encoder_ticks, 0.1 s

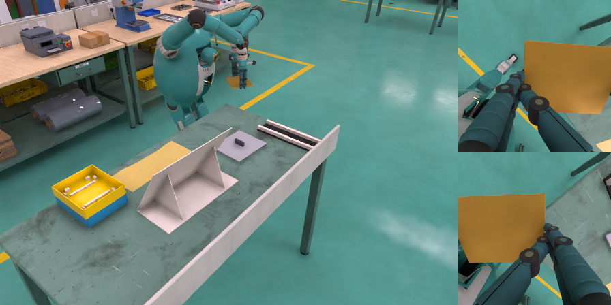R joints 133 46 -124 105 128 -54 107, 420 -94 165, 1 1 -100, 67 -74 0, 0, tips 0 23 143, 12 23 158, -12 23 157. L joints 111 39 -85 114 -77 77 47, 338 -1 160, 3 0 -100, 67 -74 2, 0, tips 0 -24 142, 12 -23 157, -12 -24 157. Torso joints 487. Base. Camera 1288 -1884 1052, -39 73 -57, 88 47 0
3567,2568,634,3248,3504,1435,3267,0,0,23,143,12,23,158,-12,23,157,3305,2495,1078,3341,1169,2923,2588,0,0,-24,142,12,-23,157,-12,-24,157,487,0,0,2048

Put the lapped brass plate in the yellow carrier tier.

3565,2565,647,3255,3521,1440,3267,0,0,35,134,12,-31,136,-12,-28,137,3308,2495,1085,3332,1155,2910,2587,0,0,-38,132,11,28,137,-12,29,136,488,-8,-25,2094
